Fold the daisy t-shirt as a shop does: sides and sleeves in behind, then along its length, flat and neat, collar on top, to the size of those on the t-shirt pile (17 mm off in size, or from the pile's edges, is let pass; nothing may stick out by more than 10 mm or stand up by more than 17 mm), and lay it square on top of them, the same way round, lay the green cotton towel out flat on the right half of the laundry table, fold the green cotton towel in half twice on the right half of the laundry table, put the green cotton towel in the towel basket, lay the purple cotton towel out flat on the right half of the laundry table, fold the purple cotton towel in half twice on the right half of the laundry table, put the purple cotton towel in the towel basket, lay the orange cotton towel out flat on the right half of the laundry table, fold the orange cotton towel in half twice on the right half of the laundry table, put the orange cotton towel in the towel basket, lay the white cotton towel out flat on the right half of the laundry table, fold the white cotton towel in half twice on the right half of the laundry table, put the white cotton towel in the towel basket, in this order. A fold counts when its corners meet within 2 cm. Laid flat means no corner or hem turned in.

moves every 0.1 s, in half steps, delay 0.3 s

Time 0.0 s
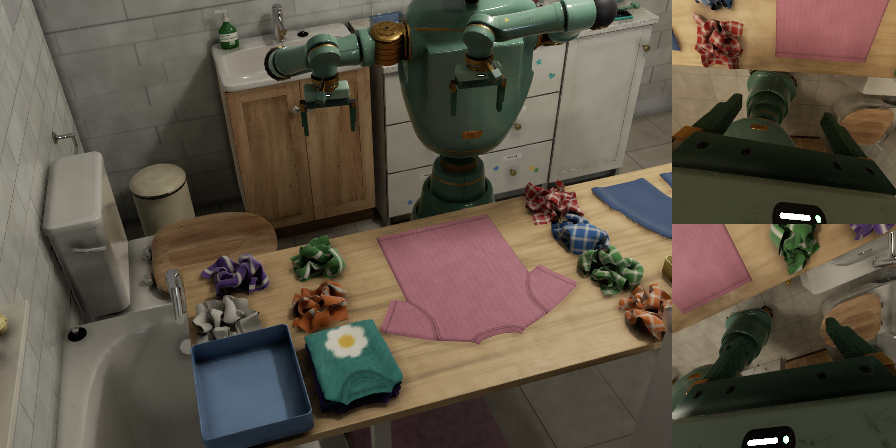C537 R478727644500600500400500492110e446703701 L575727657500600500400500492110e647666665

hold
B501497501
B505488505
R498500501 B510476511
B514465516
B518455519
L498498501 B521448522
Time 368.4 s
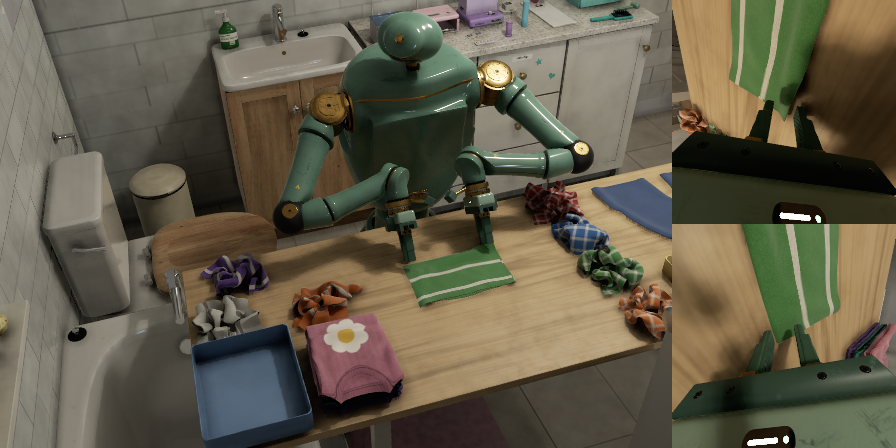C537 R526802599515581443520441422030e450766607 L579802613514581443479559578030e643762650

R497478511513504503500 L497478511513500503500
R501466504519508501500 L504468505519500503500
R503454497525514499500 L508456500522500506500
R503452495527516499500e508448477 L514448498522500506500
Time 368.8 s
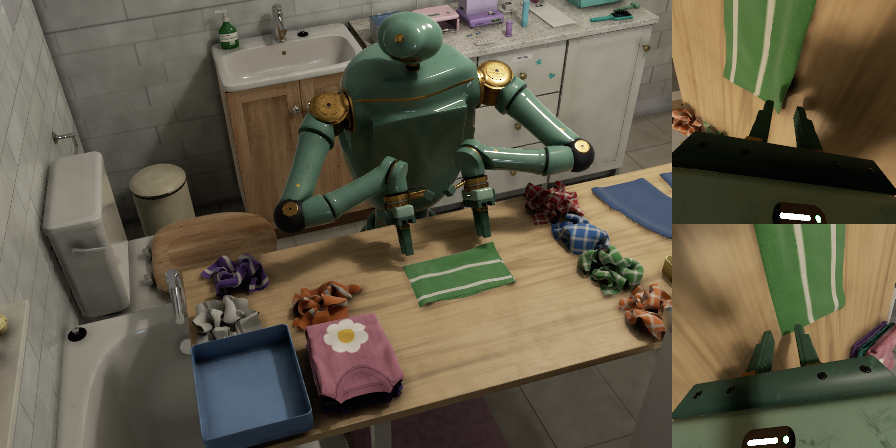C537 R525799603513585449521447418030e451764606 L578799616513585449478553582030e643760648

R503458495523516500500e507456481 L515448500521500507500
R503470495518522497500 L515456500516500506500
R507482494515530496500 L516466498513500503500
R514490492513534494500 L522470496511500501500e515480508
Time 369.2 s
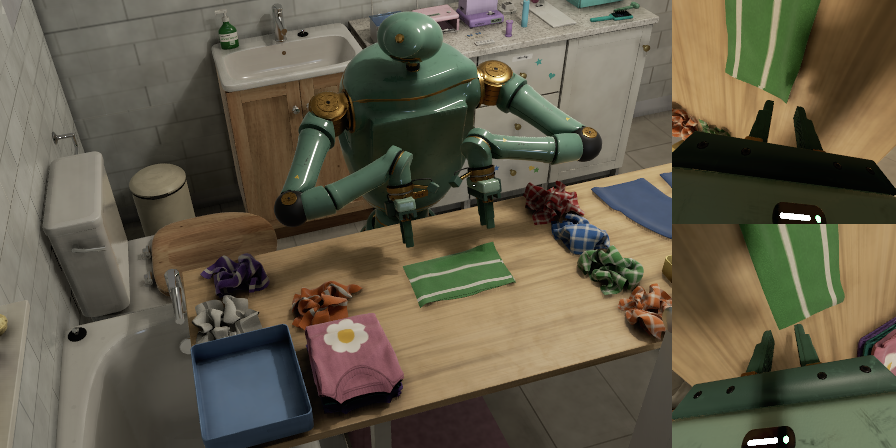C537 R525790602509592463512462408030e453755601 L580790617509592463477538589030e646750646

R521490492513534494500 L528470494509498502500
R526490489511536495500 L534468495507500502500
R533490485510536493500 L536466494507500502500
R535494484510534493500 L535468492509500502500
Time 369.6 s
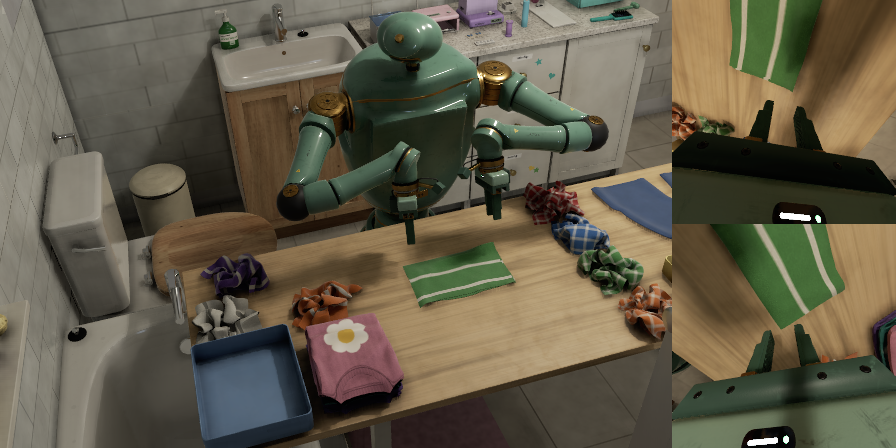C537 R528787601505596473487474404030e457747597 L585782616507596473476528593030e650742648

R535496484513534494500e533496493 L537466490509500502500
R535496484513536494500 L537468490509500502500
R536496486510536493500 L537470490507500502500
R532496487509536493500 L534472495507500502500
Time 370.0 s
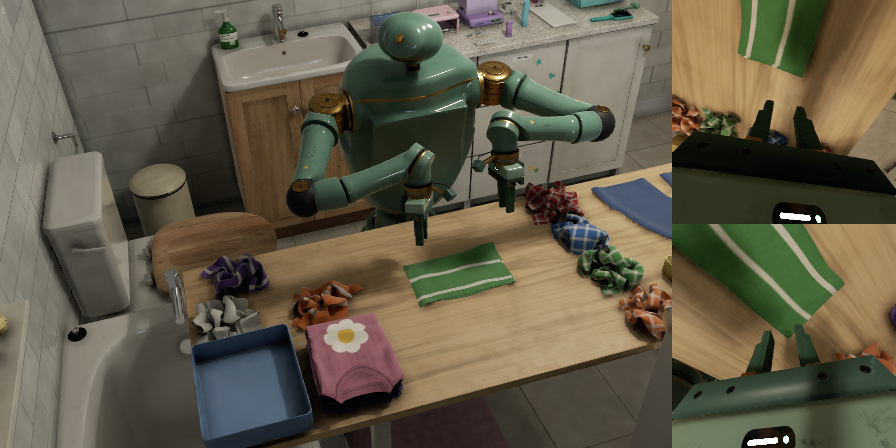C537 R534785597503598479464482408030e462744595 L592775614505597478476523594030e654738651

R528498488509536495500 L532472497
R526502491510536497500 L529472498
R527504492508536498500 L529474498
R527506492506536498500e529498500 L528476496
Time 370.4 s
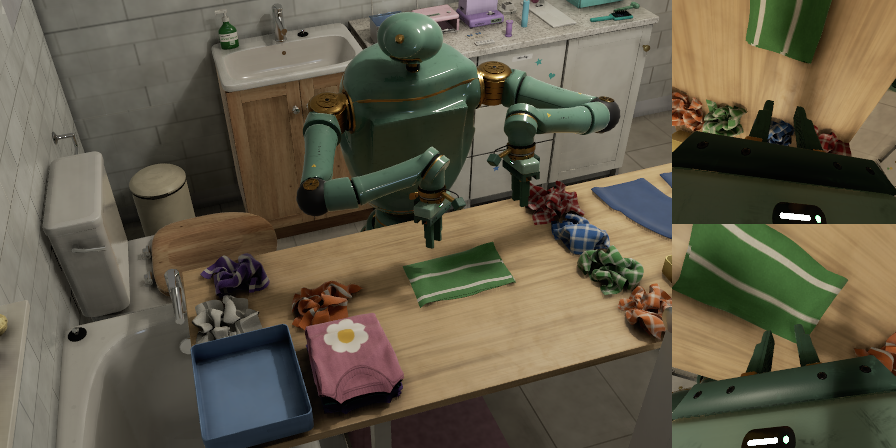C537 R542785594503599487440491420030e469742594 L599769612504598483475518595030e658734656

R527508492506536498500e529502500 L528476496
R527512492508538498500e529502500 L528476496
R526512491508538500500e529500500 L529476498
R528514490506536500500 L530476502
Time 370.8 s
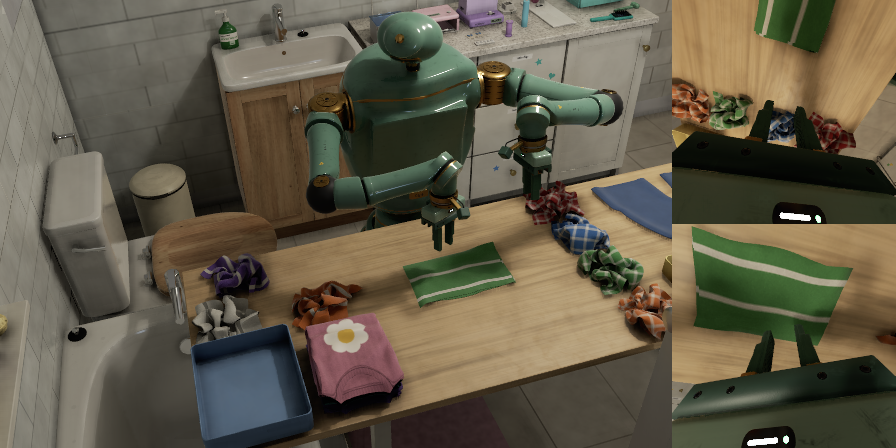C537 R547786592501600492421496439030e475740593 L606764611504598483475517595030e660731659

R529516494506534498500 L528480505
R521514494506528498500 L524484504
R513508494504520499500 L515488502
R507504496
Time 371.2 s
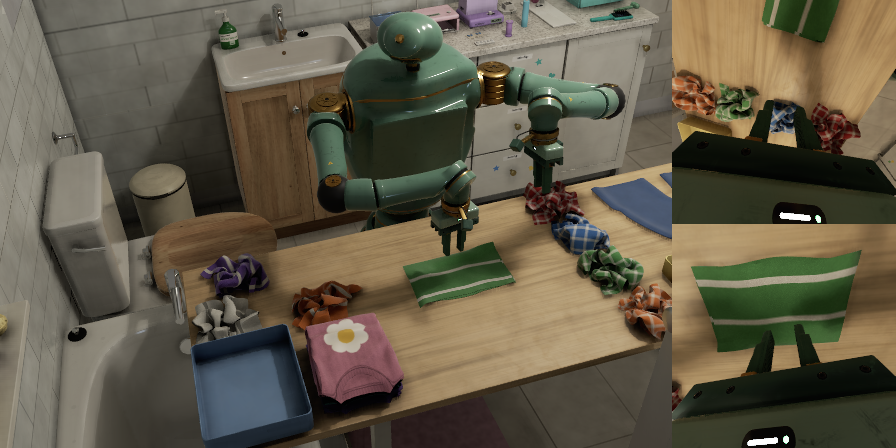C537 R554789590499600498407498463030e481740593 L612759611504598483475518595030e663729663

hold
hold
hold
L501498502
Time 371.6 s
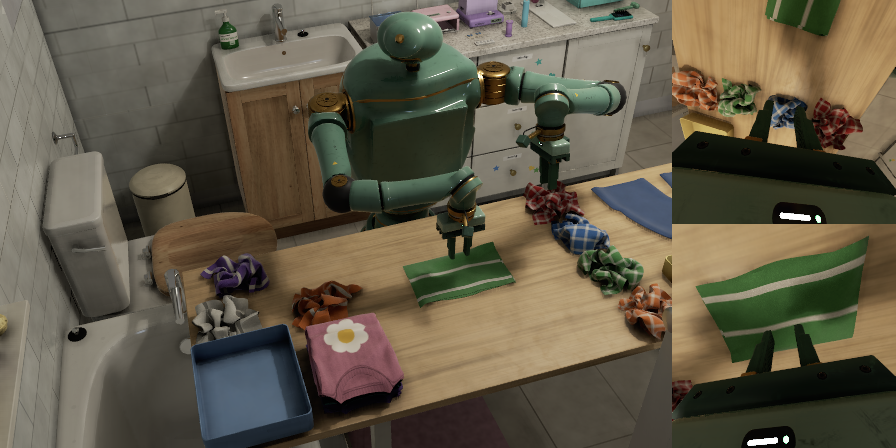C537 R556791589499600501403500475030e485741594 L615757611504598483475518595030e664727666

R500500500500502500526
R498508501
R498518501
R498530499
R499538498500502500500
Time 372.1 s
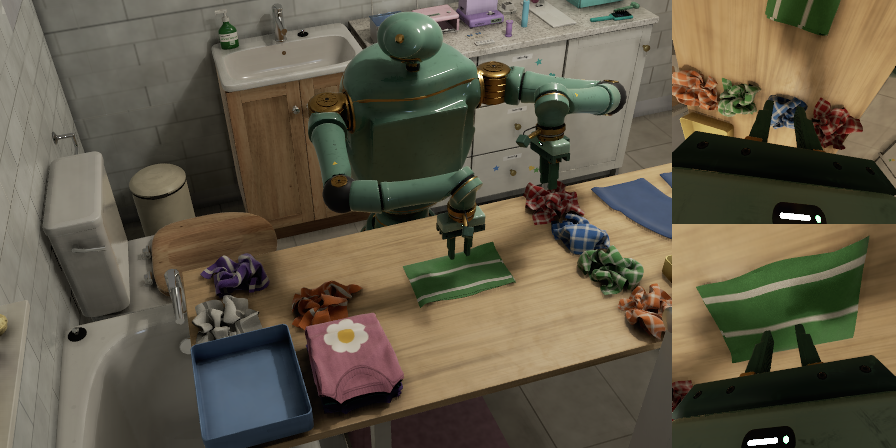C537 R556792589500600500403500475047e485741594 L615757611504598483475518595030e664727666

R498538499
R496532501
R497526503
R499524502
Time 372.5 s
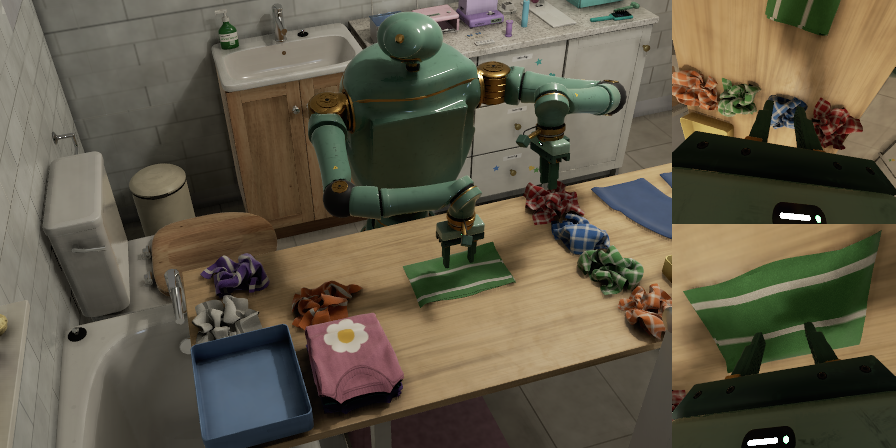C537 R556799588499600501403500476056e484745594 L615757611504598483475518595030e664727666

R501518502
R502512499
R502510499
R500510500
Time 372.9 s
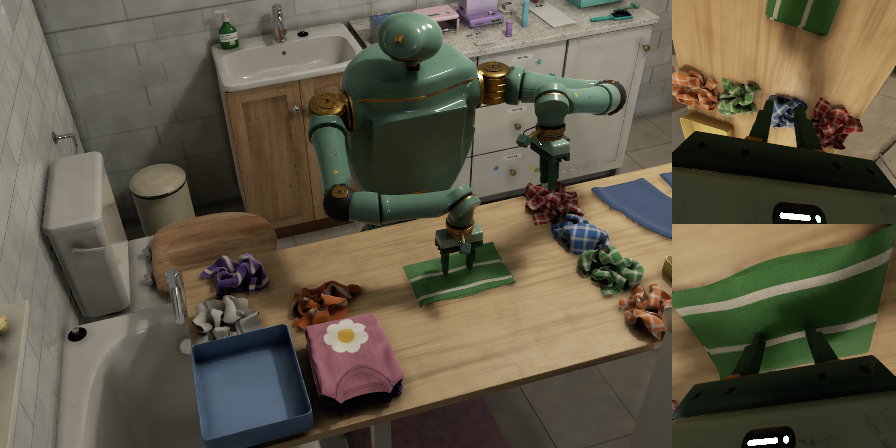C537 R556804589499600501403500476056e484749595 L615757611504598483475518595030e664727666

R498506499
R498504499
hold
R498502501
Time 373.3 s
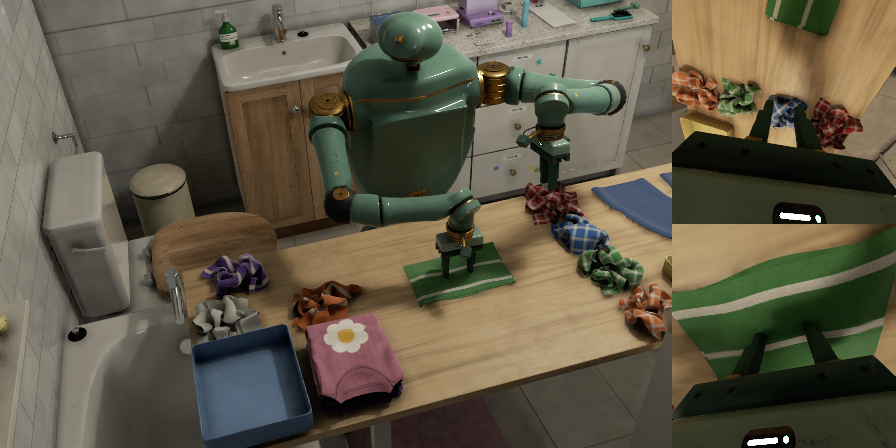C537 R556807588500600501403500476056e484751596 L615757611504598483475518595030e664727666

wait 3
R498502501500500500496
hold
R498504501500500500496
hold
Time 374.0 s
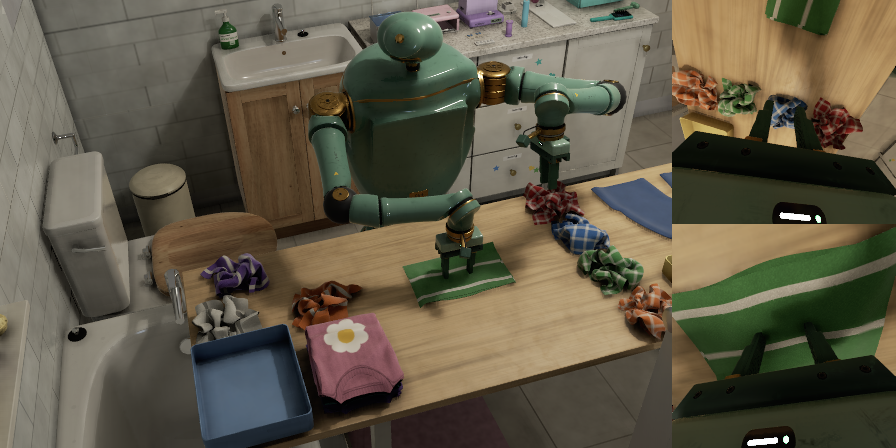C537 R556807588500600500403500476056e484751596 L615757611504598483475518595030e664727666

R498504501500500500496
hold
R498504501500500500496
hold
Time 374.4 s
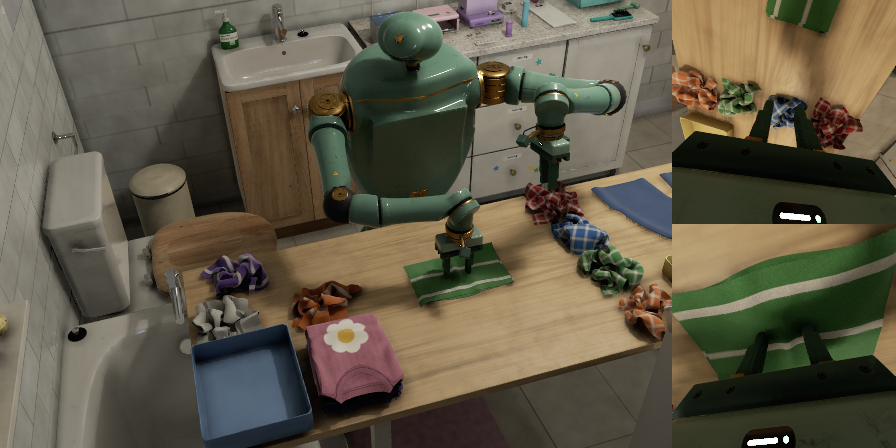C537 R556807588500600500403500476048e484751596 L615757611504598483475518595030e664727666

R499504502500500500496
hold
R499504502500500500496
hold
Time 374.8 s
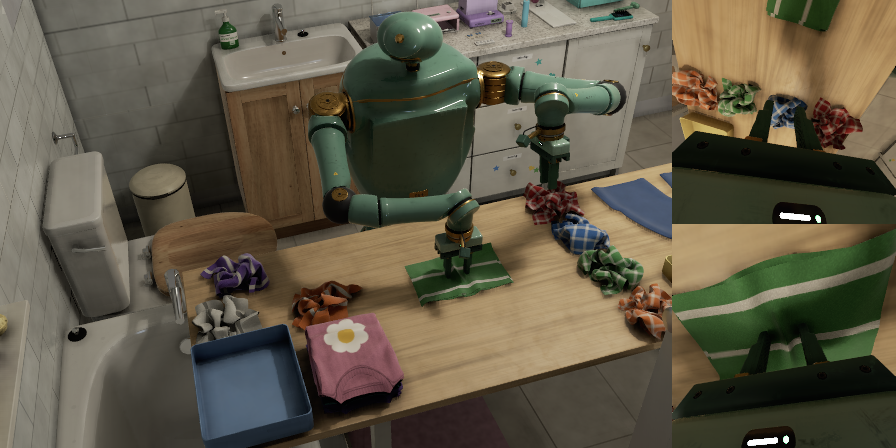C537 R556807588500600500403500476040e484751596 L615757611504598483475518595030e664727666

R501504502500500500496
hold
R501504502500500500496
hold
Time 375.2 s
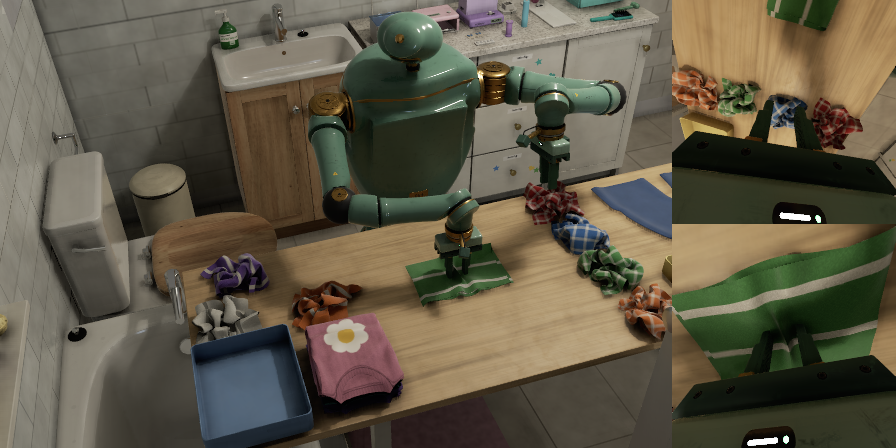C537 R555807588500600500403500476033e483751596 L615757611504598483475518595030e664727666

R501504502500500500496
hold
R498504501500500500496
hold
